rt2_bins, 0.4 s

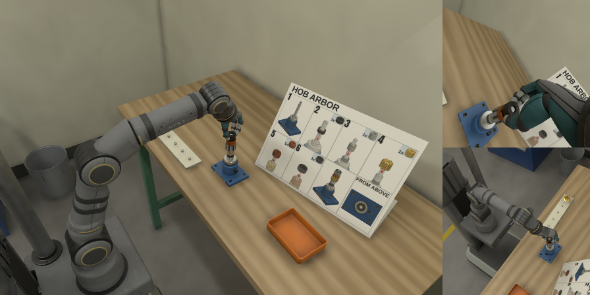R 535 17 166, 0 0 -100, 94 35 0, 24, tips 13 21 104, 20 57 105, 5 57 105. Base. Camera 60 -607 781, 44 62 -65, 82 -57 1

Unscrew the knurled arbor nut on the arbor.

0 128 129 130 128 128 175 226 128 128 128 128 128 128 128 128 128 128 128 128
